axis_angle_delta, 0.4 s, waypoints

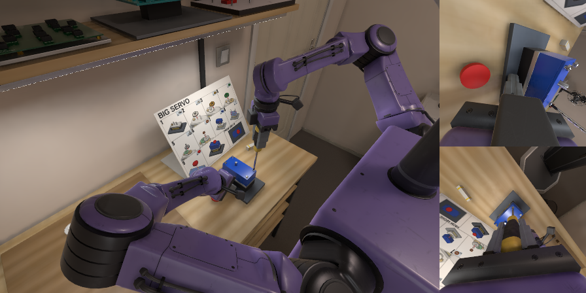R 386 -30 1099, 1 0 -100, -87 48 -1, 30. L 418 46 889, 7 -63 -77, 8 -77 64, 0. Base. Camera 108 388 1523, 54 -49 -68, -67 -75 1

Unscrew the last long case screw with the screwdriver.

right position: 0.0 0.0 -0.4; rotation: 0.00 0.01 1.00 65.0; gripper: 2.0
left position: 0.0 0.0 -0.4; rotation: 0.90 0.40 -0.17 0.4; gripper: 0.0
base: 0.0 0.0 0.0
